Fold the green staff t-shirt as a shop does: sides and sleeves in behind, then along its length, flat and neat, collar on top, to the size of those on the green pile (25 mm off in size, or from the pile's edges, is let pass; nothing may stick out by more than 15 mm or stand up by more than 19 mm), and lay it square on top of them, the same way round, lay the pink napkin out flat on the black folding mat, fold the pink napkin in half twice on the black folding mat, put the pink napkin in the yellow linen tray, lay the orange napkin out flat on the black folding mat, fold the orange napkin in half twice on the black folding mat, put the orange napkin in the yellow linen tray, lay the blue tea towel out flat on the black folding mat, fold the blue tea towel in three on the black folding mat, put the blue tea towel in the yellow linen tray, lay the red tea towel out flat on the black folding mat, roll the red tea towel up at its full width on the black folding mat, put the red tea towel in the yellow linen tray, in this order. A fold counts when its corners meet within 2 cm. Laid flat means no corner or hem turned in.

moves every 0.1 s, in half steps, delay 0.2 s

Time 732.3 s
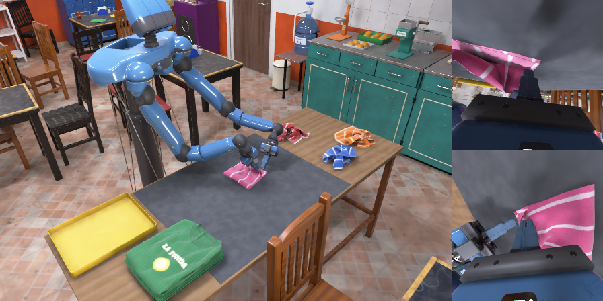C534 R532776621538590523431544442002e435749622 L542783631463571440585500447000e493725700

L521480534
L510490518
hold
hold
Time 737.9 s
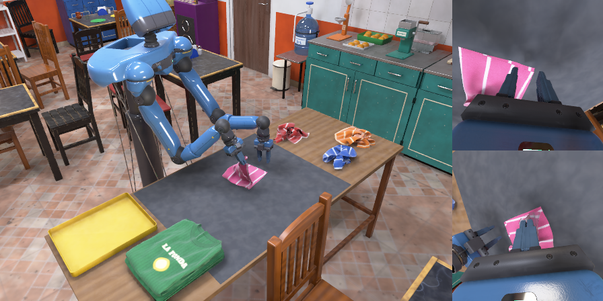C534 R513753599543590492427529438002e429751620 L544777636504599490586491449040e479734692

R455510451498502504500 L500502494506516500497
R455524447500500508500
R453540445502498510500 L498498500
R453552445502498510500 L498498500500498500507
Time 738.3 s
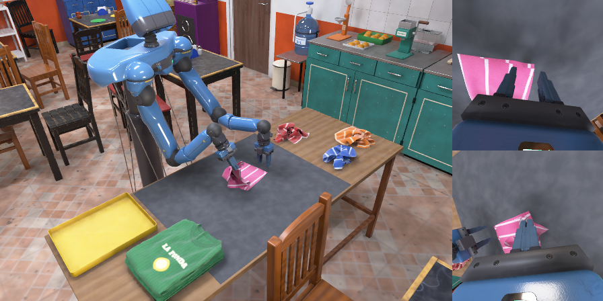C534 R503754589542590489426527438002e423753618 L543778632504600496576495436045e481729687

R455556451502498512500
R459554457504498512500 L500500500500500500500
R463554461504498510500
R465552465506498508500
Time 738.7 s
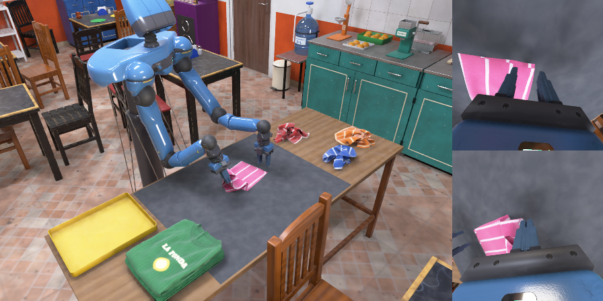C534 R493765577534594492425522437002e416755617 L543778632504600496577495436042e481729687

R468554469506498508500
R470556472506498510500
R474552474506498510500
R480546478506498508500
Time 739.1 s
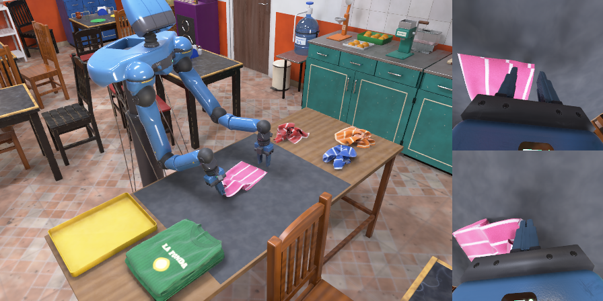C534 R485778570528596497425520437002e412756616 L543778632504600496577495436042e481729687

R486534484506498508500
R490522492506498508507
R494510498
hold
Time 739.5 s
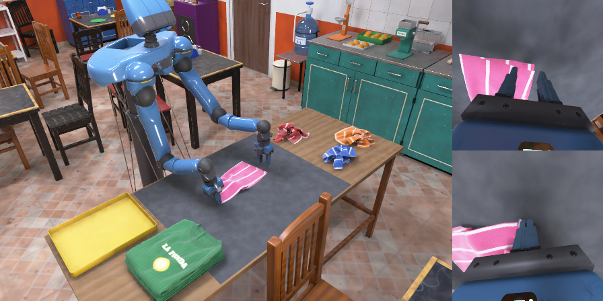C534 R481787566522598502425518437002e411756614 L543778632504600496577495436042e481729687

hold
hold
hold
R500500500500500502507
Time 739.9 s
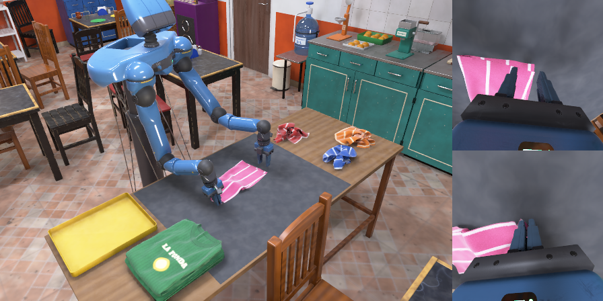C534 R481788566520598503425518436008e412756614 L543778632504600496577495436042e481729687

R498500498
R494500496500500500507
R494500494
R494500494
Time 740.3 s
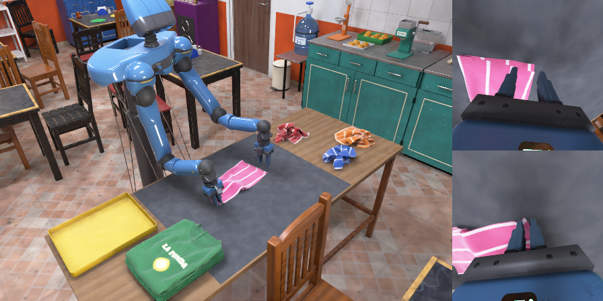C534 R480788565520598503425517436021e412755614 L543778632504600496577495436042e481729687

R494500496
R492500496
R490500494
R490500492
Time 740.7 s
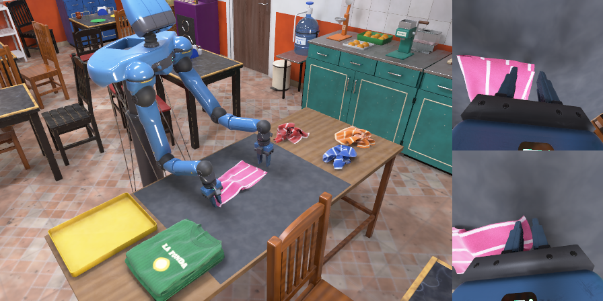C534 R479788564520598503425517436022e412756614 L543778632504600496577495436042e481729687

R490498490
R490496490
hold
hold
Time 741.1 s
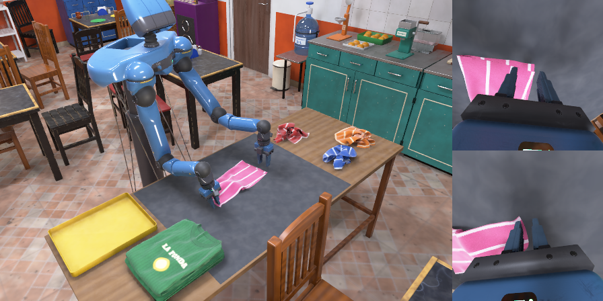C534 R477788562520598503425517436022e411756613 L543778632504600496577495436042e481729687

R500500500
hold
R498500500
R496498498
R496496498500502500505
R496490500500514500500
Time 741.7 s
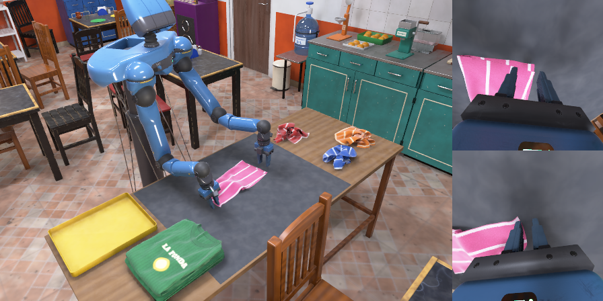C534 R476788562520598503425517436022e411756613 L543778632504600496577495436042e481729687

R498484502500528502509
R500480504500534502500
R502474504500534502505
R500472506502532502500
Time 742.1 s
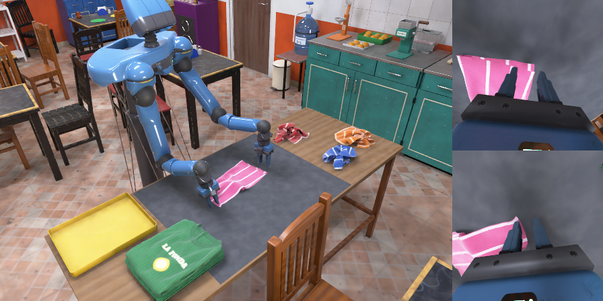C534 R476786561519598501418517445031e410756613 L543778632504600496577495436042e481729687

R502474506502532502504
R502480506500534502500
R502486506500534502500
R502494508502532500500
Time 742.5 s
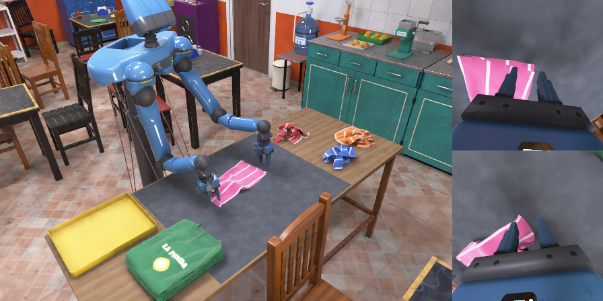C534 R476780563518598497407516468040e412755614 L543778632504600496577495436042e481729687

R502498506504532500500
R504500506504532500500
R506500506504532498500
R506502508504532498500
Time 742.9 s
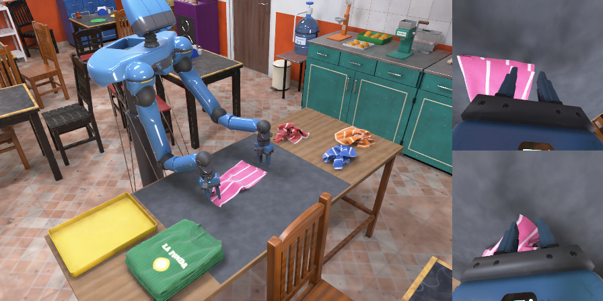C534 R476779564516599494401515493040e412755614 L543778632504600496577495436042e481729687

R506502508504532500500
R506502508504532500500
R506502508504532500500
R506502508504532498500
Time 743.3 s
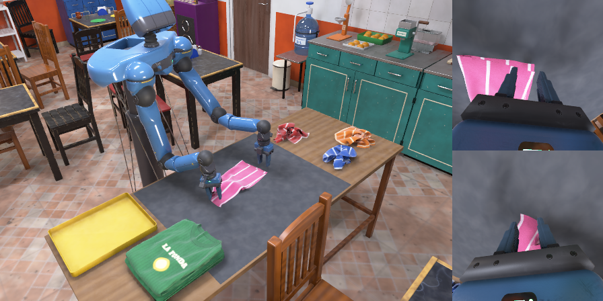C534 R478779565515599493403516518040e413755615 L543778632504600496577495436042e481729687

R506502506504532498500
R504502506504532500500
R504502506504532500500
R504500504504532498500
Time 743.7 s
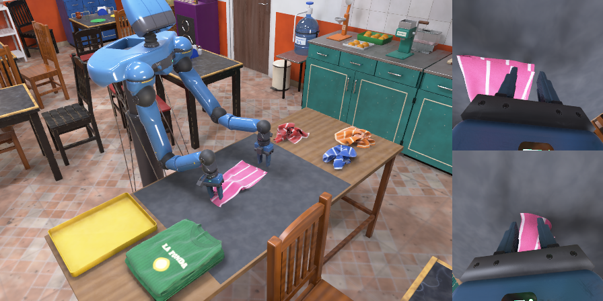C534 R479780567514599492411516542040e413755615 L543778632504600496577495436042e481729687

R504500502504532498505
R502500502504532500500
R500500502504528500500
R500500502502518500500
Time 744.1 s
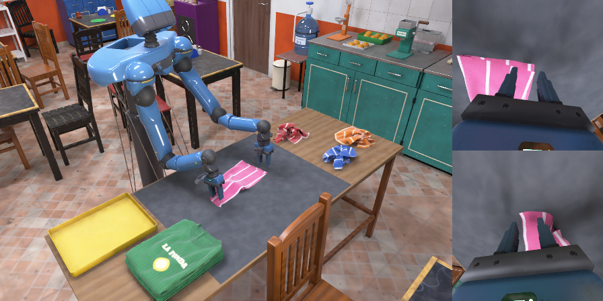C534 R480780568513599492424515563040e414755615 L543778632504600496577495436042e481729687

R500498500500506500505
R500498500500500500497
hold
hold
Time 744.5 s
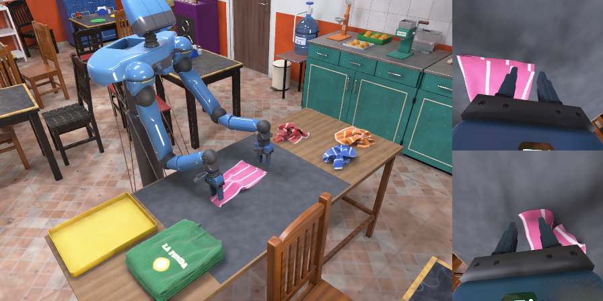C534 R480780568511599492434513574045e414755615 L543778632504600496577495436042e481729687

hold
R504514496504502506500 L498516484502506502500
R508530490510504512500 L497532468504514504505
R508538486512504516505 L495540464506516504500
R508538486512504514500 L495542468506514502500
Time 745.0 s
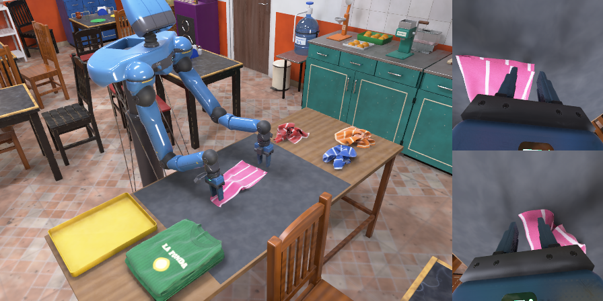C534 R481781568509599493434511574042e415755614 L543780631503600497576496435042e482727686

R504530494508504508500 L496532480502510502500
R500518500 L500518496500504500497
R498510502498500500497 L500510502
R498508502 L500508502
